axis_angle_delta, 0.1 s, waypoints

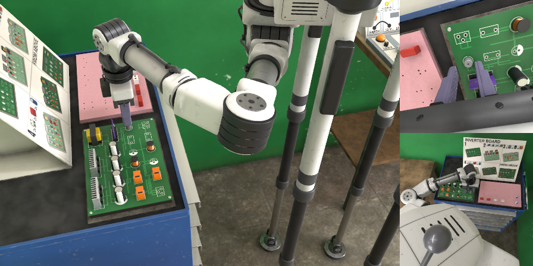R 579 135 1017, 0 0 -100, -32 95 0, 29. Base. Camera 308 914 1732, 8 -71 -70, -100 -10 -2

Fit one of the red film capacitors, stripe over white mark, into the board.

position: -0.2 -1.6 0.8; rotation: 0.57 0.68 -0.46 0.4; gripper: 3.1
base: 0.0 0.0 0.0
